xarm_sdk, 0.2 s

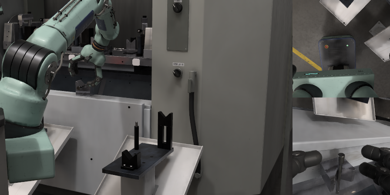R 774 -511 227, 48 31 -82, 49 68 54, 60, tips 0 -42 168, 15 40 169, -15 40 169. L 444 -73 538, 0 0 -100, 0 -100 0, 152, tips 0 92 177, 15 -91 178, -15 -91 178. Camera -1143 -122 556, 92 -34 -21, -34 -94 1
right.set_servo_cartesian([774.1, -511.4, 227.0, 146.4, 9.8, 137.6])
right.set_gripper_position(333)
right.move_thumb(0.0, -41.9, 167.9)
right.move_index(15.2, 40.3, 169.4)
right.move_middle(-15.2, 40.3, 169.2)
left.set_servo_cartesian([444.4, -73.3, 538.2, -180.0, 0.0, 0.0])
left.set_gripper_position(850)
left.move_thumb(0.0, 92.1, 176.6)
left.move_index(15.2, -90.6, 178.0)
left.move_middle(-15.2, -90.6, 178.0)

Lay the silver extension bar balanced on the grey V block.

right.set_servo_cartesian([759.6, -510.3, 235.5, 149.1, 8.9, 138.0])
right.set_gripper_position(419)
right.move_thumb(0.0, -53.0, 176.4)
right.move_index(15.2, 48.0, 176.6)
right.move_middle(-15.2, 47.4, 176.4)
left.set_servo_cartesian([444.3, -73.1, 538.2, -180.0, 0.0, 0.0])
